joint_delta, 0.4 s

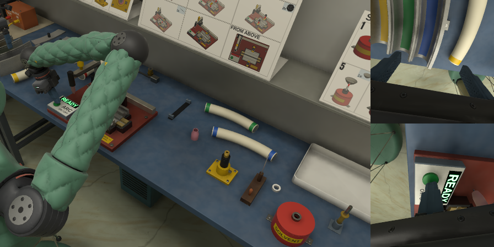R joints 125 -4 -104 111 -64 83 -9, 472 232 66, 13 -28 -95, 91 41 0, 0. L joints -54 86 81 114 99 -116 23, 507 652 167, 0 0 -100, 0 -100 0, 110. Torso joints 472. Camera -112 -808 992, 62 40 -68, 60 -79 8

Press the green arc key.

R498499498501497498502500
